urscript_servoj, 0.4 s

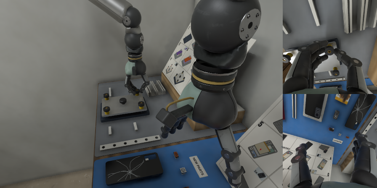R joints 119 46 -124 133 -68 6 81, 398 -220 193, 0 0 -100, 0 100 0, 126, tips 0 -75 145, 23 74 147, 0 74 147, -23 74 147. L joints 101 32 -131 94 -55 8 -71, 544 236 66, -1 0 -100, 75 -66 -1, 21, tips 0 19 145, 23 -13 145, 0 -20 147, -23 -11 145. Torso joints 763. Base. Camera 188 -349 464, 46 71 -53, 82 -57 -5
servoj([2.0775, 0.8092, -2.1681, 2.3137, -1.1832, 0.1095, 1.4221]) # right
rq_move(0) # right
set_thumb([0.000, -0.075, 0.145]) # right
set_index([0.023, 0.074, 0.147]) # right
set_middle([0.000, 0.074, 0.147]) # right
set_ring([-0.023, 0.074, 0.147]) # right
servoj([1.7712, 0.5640, -2.2943, 1.6372, -0.9520, 0.1314, -1.2379]) # left
rq_move(212) # left
set_thumb([0.000, 0.019, 0.145]) # left
set_index([0.023, -0.013, 0.145]) # left
set_middle([0.000, -0.020, 0.147]) # left
set_ring([-0.023, -0.011, 0.145]) # left
set_torso([0.763])
set_base([0.000, 0.000, 0.0000])

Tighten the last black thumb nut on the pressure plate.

servoj([2.0750, 0.8095, -2.1695, 2.3123, -1.1820, 0.1064, 1.4204]) # right
servoj([1.7734, 0.5579, -2.3035, 1.6357, -0.9440, 0.1302, -2.1837]) # left
rq_move(242) # left
set_thumb([0.000, 0.012, 0.143]) # left
set_index([0.023, -0.012, 0.145]) # left
set_middle([0.000, -0.011, 0.144]) # left
set_torso([0.765])
